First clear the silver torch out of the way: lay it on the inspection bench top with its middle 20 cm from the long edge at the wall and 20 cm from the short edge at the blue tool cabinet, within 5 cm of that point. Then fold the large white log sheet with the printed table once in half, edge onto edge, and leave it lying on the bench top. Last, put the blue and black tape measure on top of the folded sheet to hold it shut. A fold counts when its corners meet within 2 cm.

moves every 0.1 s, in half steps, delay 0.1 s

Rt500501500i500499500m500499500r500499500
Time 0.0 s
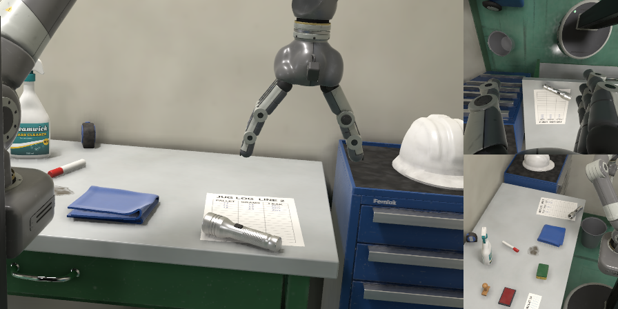C515 R532570535500600500400500508152t500408676i530590678m500590678r470590678e439488563

R498500502500494500500t500509500i500491500m500491500r500491500
R497502505500484500500t500512500i500488500m500488500r500488500
R495506509500470500500t500511499i500489499m500489499r500489499
R494508513500458500500t500508499i500490499m500490499r500490499
R491512520500446500500t500507500i500489500m500489500r500489500
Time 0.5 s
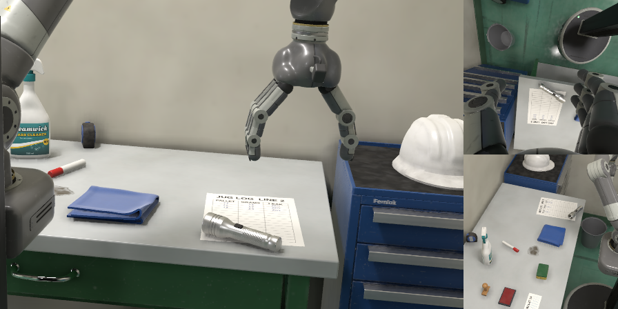C515 R531571537500600500401500486132t500421676i530576678m500576678r470576678e437485561

R487514524500434500500t500507500i500488500m500488500r500488500
R486516530500428500500t500507500i500488500m500488500r500488500
R486518532500428500500t500507500i500488500m500488500r500488500
R485522535500428500500t500508499i500488500m500488500r500488500
R483524537500428500500t500508499i500488500m500488500r500488500
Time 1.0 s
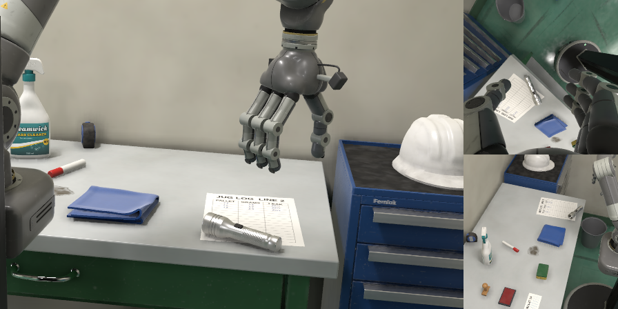C515 R528577545500600500432500427105t500430676i530558678m500558678r470558678e433479554

R481524539500428500500t500509499i500488500m500488500r500488500
R482524541502428500500t500510500i500488500m500488500r500488500
R481526539502428500500t500511500i500488500m500488500r500488500
R481528537500428500500t500511500i500490500m500490500r500490500
R481528537500428500500t500511500i500495500m500495500r500495500
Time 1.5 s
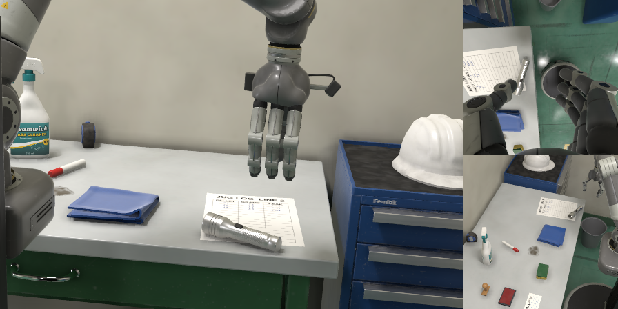C515 R522584556500600500497500400074t500444676i530541678m500541678r470541678e432476550

R483528539500428500500t500512500i500497500m500497500r500497500
R483528537500428500500t500512500i500498500m500498500r500498500
R484528533502428500500t500501500i500499500m500499500r500499500
R484528531502426500500t500506499i500495499m500495499r500495499
R486528528500426500500t500504500i500499500m500499500r500499500
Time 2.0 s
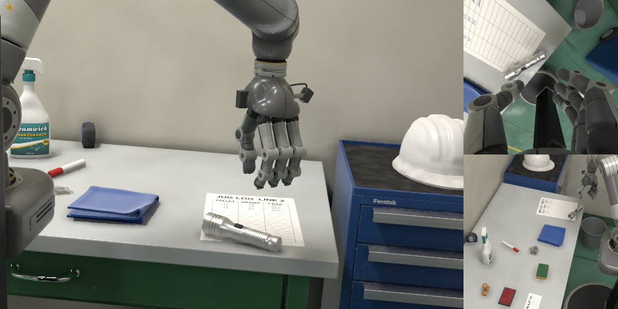C515 R518592566500600500563500423060t500454676i530538678m500538678r470538678e433476548

R488528526500428500500
R489526524502428500500t500501500
R491524520502428500500t500508499i500497500m500497500r500497500
R490524518500428500500t500502500i500501500m500501500r500501500
R492522515500428500500
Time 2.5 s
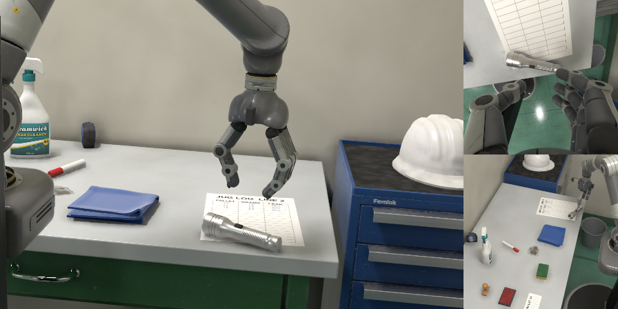C515 R515599572500600500599500483051t500461675i530536678m500536678r470536678e436476547

R494522513500426500500
R495520509500428500500
R497518508500428500500
R497516507500428500500
R497516505502432500500
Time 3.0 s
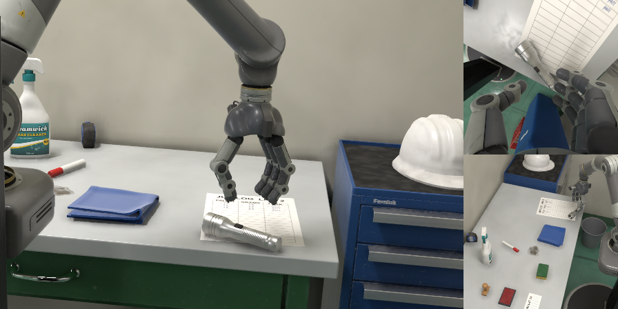C515 R514605575500600499586500552054t500461676i530537678m500537678r470537678e440477545

R498514502502440500500
R500510502500448500500
R500508502500456500500
R498508500500466500500
R498506498500476500500
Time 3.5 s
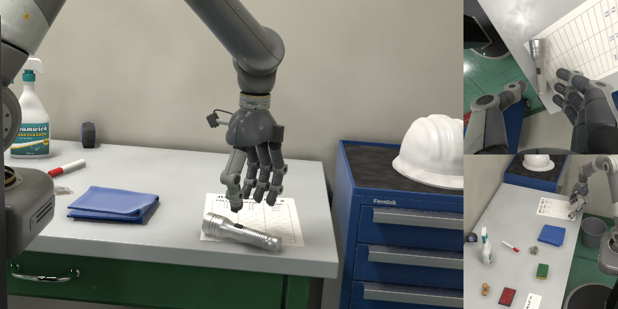C515 R513608575500600500552500585054t500461676i530537678m500537678r470537678e443477542

R500504500500484500500
R500502502500492500500
hold
hold
R500502500t500500501i500499500m500499500r500499500
R500522502t500504500i500495500m500495500r500495500
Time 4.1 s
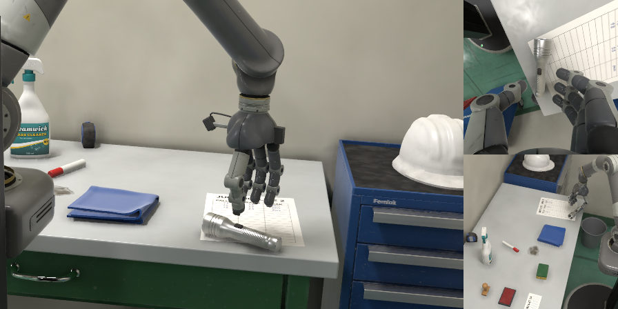C515 R513609575500600500545500589054t500460676i530537678m500537678r470537678e444478542

R501544504500502500500t500501500i500499500m500499500r500499500
R502554502t500505499i500498500m500498500r500498500
R502552502500502500500t500503500i500498500m500498500r500498500
R500544500t500505500
R500536500t500509498i500494499m500494499r500494499
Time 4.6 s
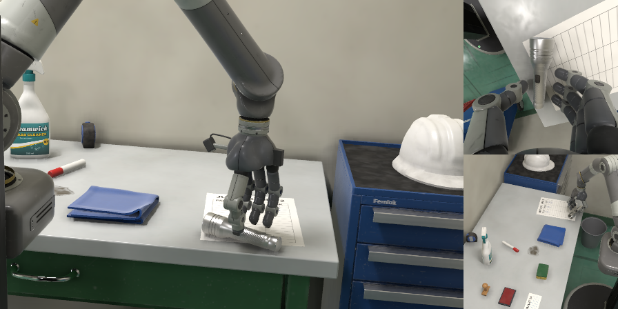C515 R514622576500600500547501588046t500465676i530534678m500534678r470534678e450483547

R498520500t500502500i500499500m500499500r500499500
Rt500498500
R500500500t500496501
R500500500t500503500i500496500m500496500r500496500
Rt500504500
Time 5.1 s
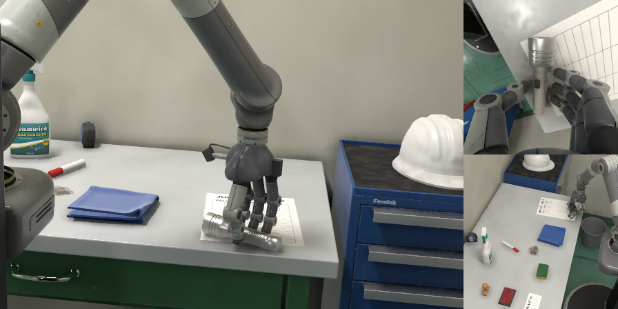C515 R514625576500600500547500588042t500466675i530532678m500532678r470532678e451484548

hold
Rt500504500i500496500m500496500r500496500
Rt500504500i500496500m500496500r500496500
Ri500496500m500496500r500496500
Rt500504500i500496500m500496500r500496500
Rt500499500i500496500m500496500r500496500
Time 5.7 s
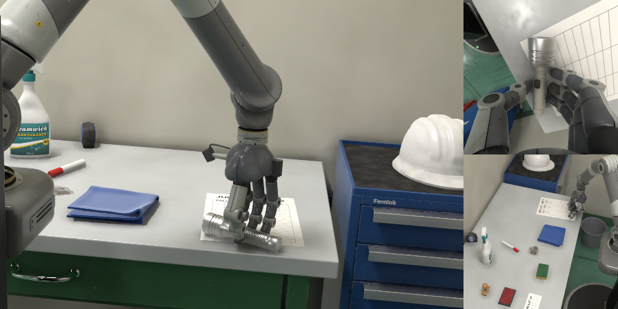C515 R513625576500600500547500588029t500472675i530525678m500525678r470525678e451484548

Ri500496500m500496500r500496500
Ri500501500m500501500r500496500
Rt500506499i500499500m500499500r500499500
Rt500512497i500497499m500496499r500498499
R500496500t500516495i500493498m500493498r500496498
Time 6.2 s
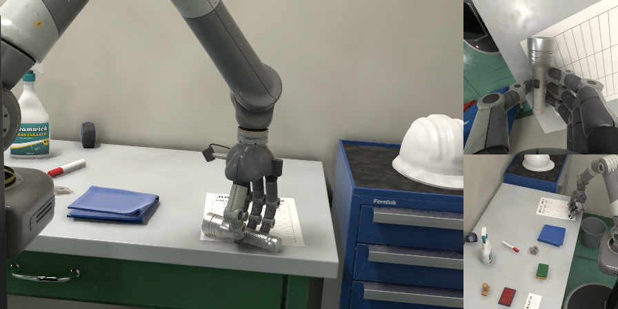C515 R513625576500600500547500588027t500472675i530523678m500523678r470521678e451484548

R500478500r500494498
R500458500i500492498m500492498r500492498
R500452500
R500458500
R500476500t500513496
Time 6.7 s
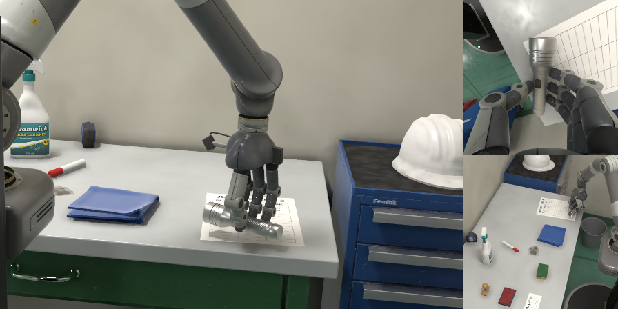C515 R513617576500600500547500588024t500475675i530522678m500522678r470521678e447480545

hold
hold
R502500526502500500500
R502498554504500497500
R501500579506500497500
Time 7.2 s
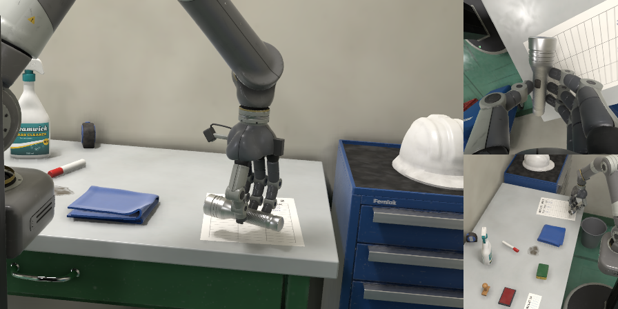C515 R514615580501600501547499588024t500475675i530522678m500522678r470521678e446481547

R502498595510500497500
R502498599509500495500
R503498603509500495500
R501498603509500495500
R503498603509500495500
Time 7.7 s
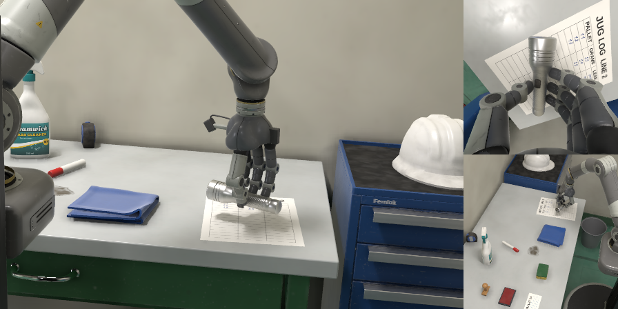C515 R514615607504600508547491588024t500475675i530522678m500522678r470521678e447487556

R503498603509500495500
R503498603509500495500
R503498603511500494500
R503496603512500496500
R502496601510500497500
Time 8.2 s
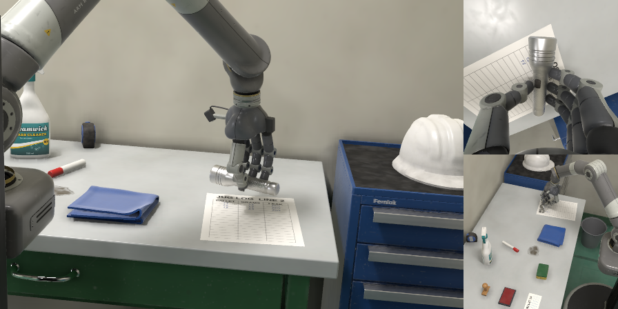C515 R515615636509598516546482587024t500475675i530522678m500522678r470521678e448497568

R502498601509498495500
R503500603511500494500
R503498603511500494500
R504498600511500494500
R504498600511500494500
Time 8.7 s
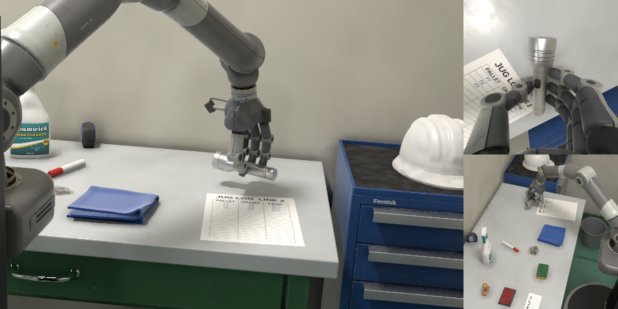C515 R516615665512596524545473585024t500475675i530522678m500522678r470521678e448511580

R506506594509500495500
R506516584509500495500
R511532561
R511540537
R510538517
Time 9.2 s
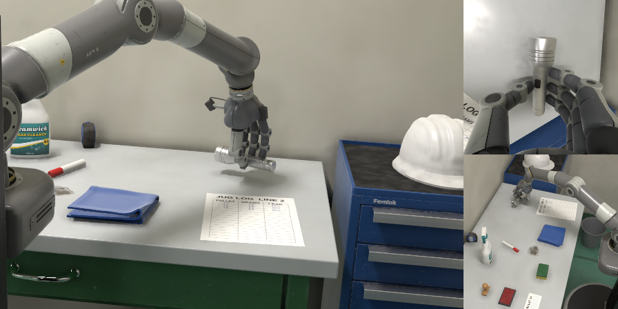C515 R517620687515594529544467583024t500475675i530522678m500522678r470521678e451533589

R507526505t500510497i500494498m500495498r500495498
R502512500t500503499i500498499m500498499r500498499
Rt500499500i500501500m500501500r500501500
R500500500t500498500i500502500m500502500r500502500
Rt500497500i500503500m500503500r500503500
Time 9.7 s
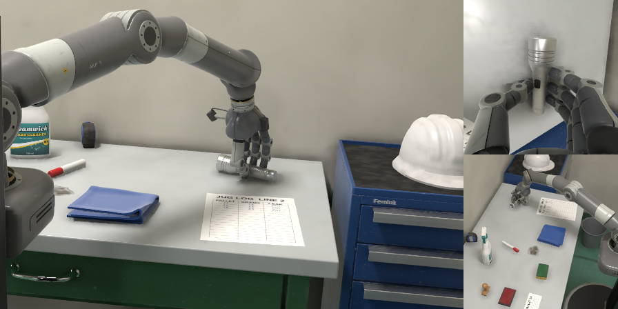C515 R518625688516594530544466583026t500473676i530523678m500523678r470522678e452536589

Rt500498500
hold
hold
Rt500496500i500504500m500505500r500505500
Rt500494500
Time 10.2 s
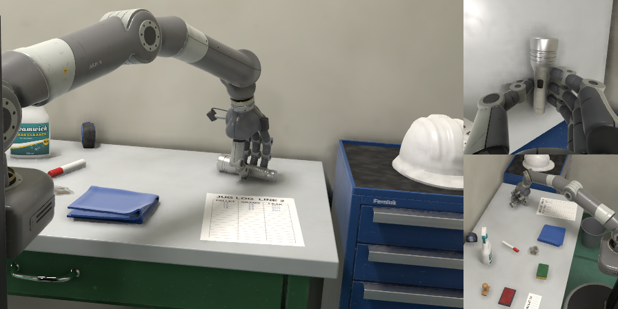C515 R518625688516594530544466583030t500472676i530526678m500525678r470525678e452536589

R500498500t500493500i500504500r500505500
Rt500491501i500504500m500504500r500504500
R500498500t500491501r500503500
hold
hold
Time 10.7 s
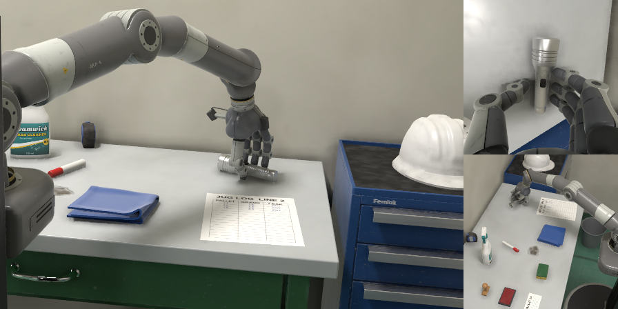C515 R518624689516594530544466583044t500464676i530532678m500532678r470531678e452536589

hold
hold
R497474490t500485500i500510500m500510500r500510500
R491448479t500474499i500518500m500518500r500518500
R488430459498496500500t500474499i500525500m500525500r500525500
R489438437494492501500t500478500i500526500m500526500r500526500
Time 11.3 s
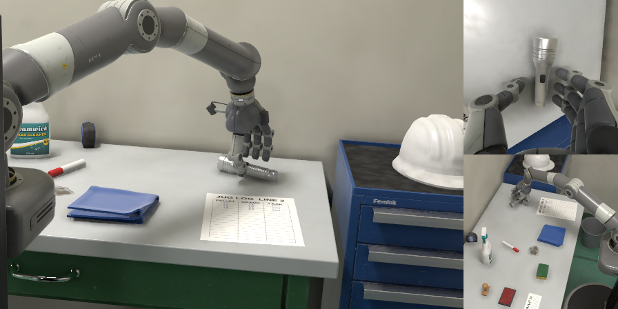C515 R517616685516594530544466583072t500448676i530543679m500543678r470543678e449523586

R498462417488486504500t500488500
R502490403484482504500i500510499
R505504396484480504500
R505504396484480504500
R503502396482480505500
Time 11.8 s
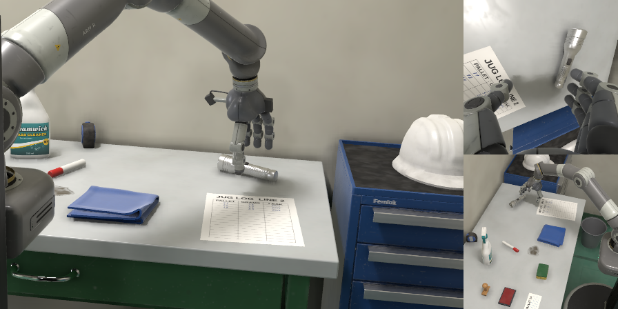C515 R516610660510597523531475592109t500432676i530565678m500565678r470565678e450505574

R503504396483480507500r500501500
R503506396483480507500
R505504396482482505500
R505504396482482505500
R504506400484480504500
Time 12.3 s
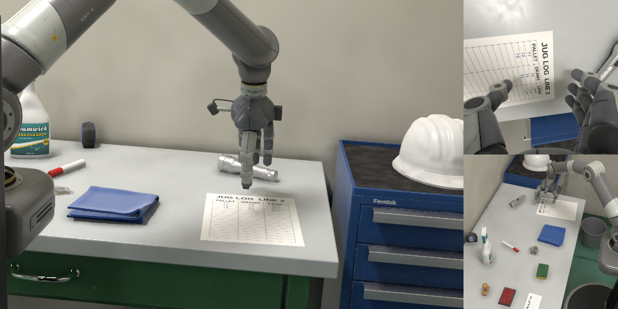C515 R517611632503599510513490599110t500432676i530565678m500565678r470565678e452496563

R504518415484482504500
R502532433486486504500
R502542461
R502540484
R501524494
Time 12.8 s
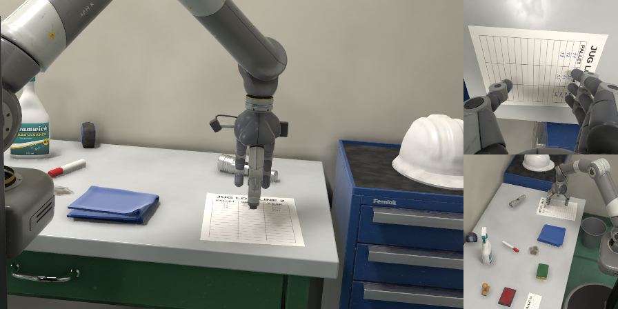C515 R518618614500600500501500600110t500432676i530565678m500565678r470565678e455495560

R500508498
hold
hold
R500514500
R500526500
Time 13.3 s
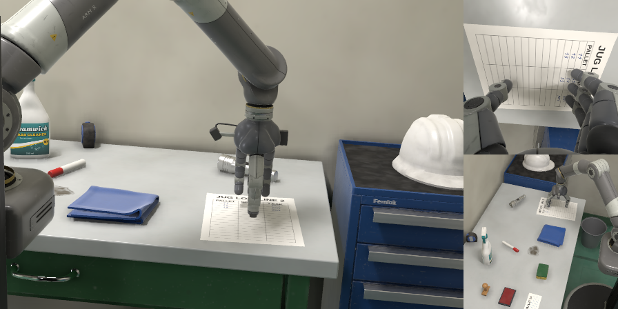C515 R518622613500600500501500600110t500432676i530565678m500565678r470565678e455496561

R500526500500502500500
R500518500
R498514500
R500512500
R500508500
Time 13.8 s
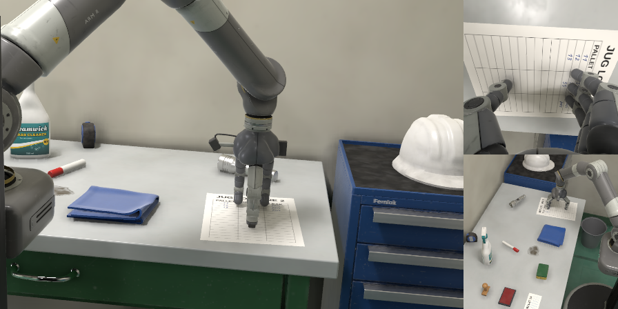C515 R518627613500600500502500600110t500432676i530565678m500565678r470565678e457499562

hold
hold
R500504500
Rt500505500i500495500m500496500r500496500
Rt500513500i500488500m500488500r500489500
Ri500487500r500488500
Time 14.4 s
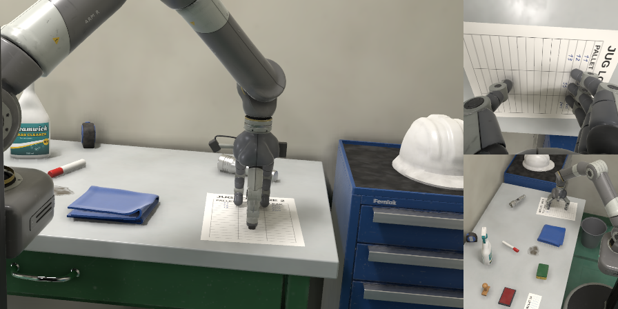C515 R518627613500600501502499600105t500435676i530562678m500563678r470563678e457499562

Ri500487500m500488500r500488500
R498506500t500506500i500488500m500488500r500488500
Rt500505500i500488500m500488500r500488500
Rt500506500i500488500m500488500r500488500
Rt500508500i500488500m500488500r500488500
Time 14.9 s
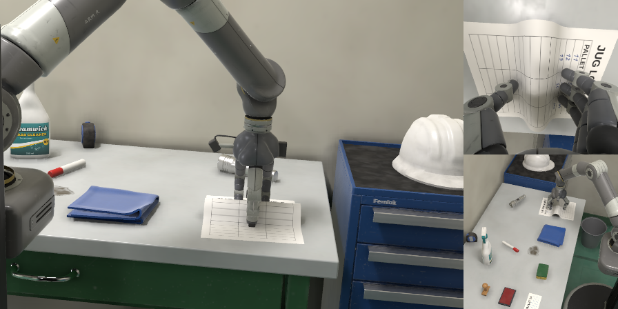C515 R518627614500600501502499600077t500445676i530544678m500546678r470546678e457499562

Rt500512500i500488500m500488500r500488500
Rt500512500i500489500m500488500r500488500
Rt500512500i500495500m500495500r500495500
Rt500512500i500496500m500495500r500495500
Rt500512500m500496500r500496500
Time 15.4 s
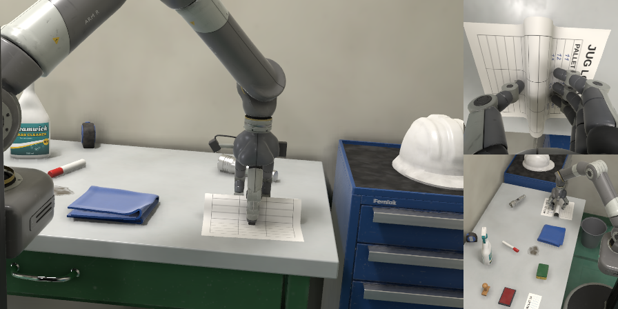C515 R518627613500600500502500600052t500458676i530532678m500534678r470534678e457499562

Rt500501500m500498500r500497500
Rt500504499i500495499m500495499r500495499
Rt500506498i500493499m500494499r500494499
R500506498
R500500498m500496500
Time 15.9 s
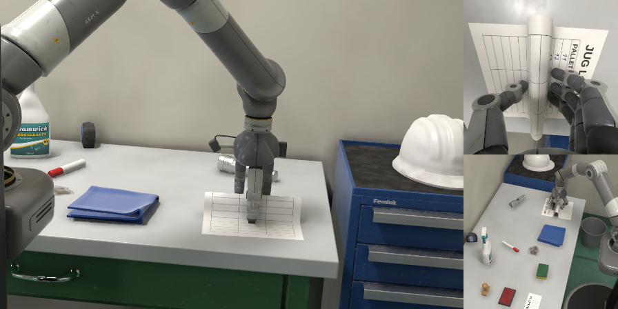C515 R518627613500600500502500600038t500466674i530525677m500527677r470527677e457499563

R498494498t500504500i500497500m500497500r500497500
R498488500t500504500i500497500m500497500r500497500
R500484500i500497500m500497500r500497500
R502478500t500503500i500497500m500497500r500497500
R502472500t500503500i500497500m500497500r500497500
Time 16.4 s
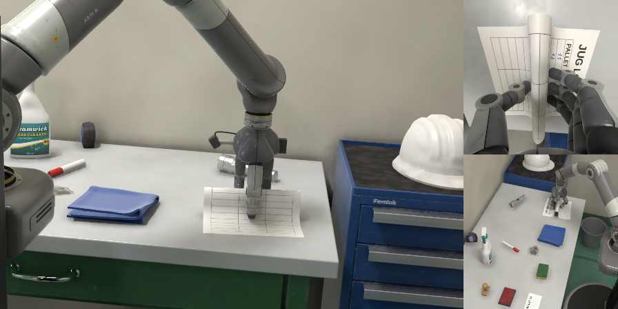C515 R518624613500600500502500600029t500471674i530521677m500523677r470523677e456497561

R500466500t500503500i500497500m500497500r500497500
R498462500t500503500i500497500m500497500r500497500
R500458500t500503500i500497500m500497500r500497500
R500456500t500503500i500497500m500497500r500497500
R500458500t500503500i500497500r500497500
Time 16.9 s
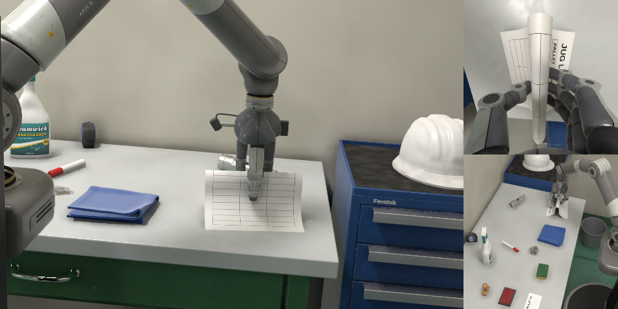C515 R518613613500600500502500600021t500475674i530517677m500519677r470519677e453492559

R500460500t500503500i500497500m500497500r500497500
R500468500t500503500r500497500
R500476502t500503500i500497500m500497500r500497500
R500488500t500503500m500497500r500497500
Ri500497500
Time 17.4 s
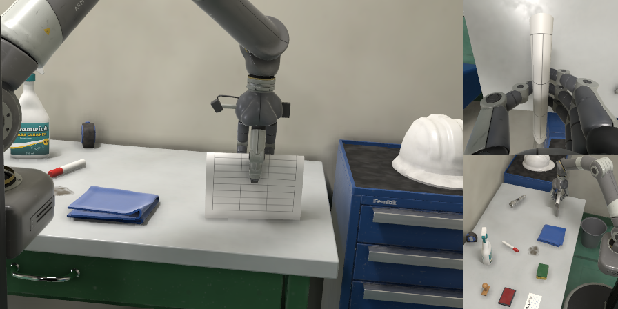C515 R518605613500600500502500600013t500479674i530513677m500515677r470515677e451490557

Rt500503500i500497500m500497500r500497500
hold
Rt500503500i500497500m500497500r500497500
hold
hold
